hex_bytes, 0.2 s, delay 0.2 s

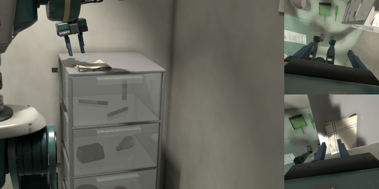R -245 282 1455, 17 98 8, 90 -18 40, 37. L -425 97 1192, 0 100 0, 95 0 31, 110. Camera 564, 1 29 96, 100 -4 0

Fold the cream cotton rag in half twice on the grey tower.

7E68188058828077FEA7F800800800800800800000
